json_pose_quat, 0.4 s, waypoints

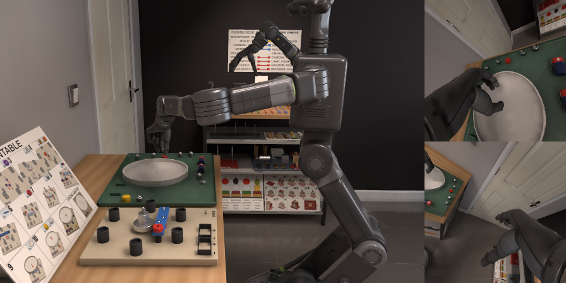R 306 -331 353, 0 0 -100, 100 0 0, 96, tips 15 -12 123, 21 106 124, 4 106 125, -13 107 122, -28 104 102. L 542 117 93, -1 0 -100, -70 71 1, 36, tips 15 -21 124, 24 -72 125, 6 -73 125, -10 -40 66, -21 -39 60. Base. Camera 40 1368 524, 23 -93 -28, -97 -24 1
{"right": {"position": [0.306, -0.331, 0.353], "rotation": [0.001, 0.707, 0.707, 0.000], "gripper": 0.096, "thumb": [0.015, -0.012, 0.123], "index": [0.021, 0.106, 0.124], "middle": [0.004, 0.106, 0.125], "ring": [-0.013, 0.107, 0.122], "little": [-0.028, 0.104, 0.102]}, "left": {"position": [0.542, 0.117, 0.093], "rotation": [0.004, 0.378, -0.926, -0.002], "gripper": 0.036, "thumb": [0.015, -0.021, 0.124], "index": [0.024, -0.072, 0.125], "middle": [0.006, -0.073, 0.125], "ring": [-0.010, -0.040, 0.066], "little": [-0.021, -0.039, 0.060]}, "base": [0.000, 0.000, 0.000]}

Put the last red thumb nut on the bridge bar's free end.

{"right": {"position": [0.307, -0.331, 0.352], "rotation": [0.000, 0.707, 0.707, 0.001]}, "left": {"position": [0.589, -0.021, 0.061], "rotation": [0.001, 0.407, -0.914, 0.000], "middle": [0.005, -0.072, 0.125], "little": [-0.021, -0.039, 0.059]}}
